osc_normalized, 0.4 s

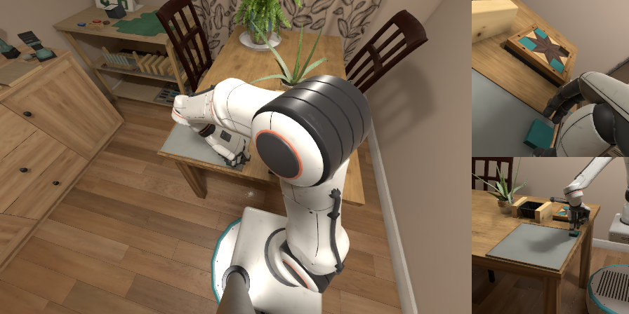R 365 294 54, 0 0 -100, 1 -100 0, 55, tips 21 28 177, 34 105 178, 9 105 178, -14 57 94, -30 55 84. Base. Camera 7 176 668, 50 14 -85, 27 -96 0

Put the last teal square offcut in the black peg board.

[0.006, -0.001, -0.112, 0.000, 0.000, 0.000, 0.20, 0.000, 0.000, 0.000, 0.000, 0.000, 0.000, 0.000, 0.000, 0.000, 0.000, 0.000, 0.000, 0.000, 0.000, 0.000, 0.000, 0.000, 0.000]
